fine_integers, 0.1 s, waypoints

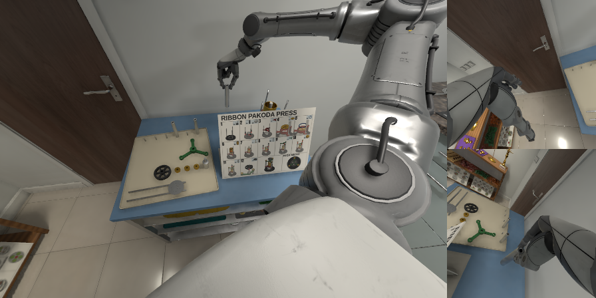R 628 -421 309, 1 0 -100, 71 70 1, 5, tips 16 35 134, 17 64 135, 7 49 68, -12 47 60. L 583 313 465, 0 0 -100, -100 0 0, 104, tips 9 10 133, 25 -112 135, 7 -113 135, -11 -113 131. Base. Head -35 50. Camera 118 -45 641, 52 -37 -77, -57 -82 0
62829,-42064,30946,12060,28881,90,478,1606,3509,13362,1693,6363,13549,717,4851,6789,-1157,4701,5962,58256,31320,46485,22199,-22185,-24,10370,877,991,13309,2491,-11246,13485,652,-11257,13531,-1135,-11317,13131,0,0,0,-6108,8795

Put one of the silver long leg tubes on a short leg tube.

56918,-52550,33607,11719,29068,-21,0,2309,5525,12654,2082,4353,12746,712,4857,6789,-1161,4708,5964,58258,31322,46504,22212,-22192,-14,10370,877,991,13309,2491,-11246,13485,652,-11257,13531,-1135,-11317,13131,5,-43,8,-5948,8738
